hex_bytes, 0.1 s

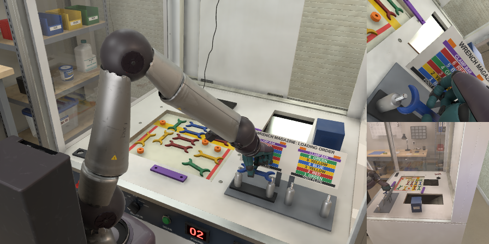R 226 612 779, 18 98 -6, 49 -4 87, 3, tips 17 34 106, 19 59 108, 6 45 64, -10 43 56, -22 42 51. Base. Camera 693, 0 49 87, 100 -1 0

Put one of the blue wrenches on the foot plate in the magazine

8187F4883800800800FFF800800800800800800800800800800800800800800800800800800
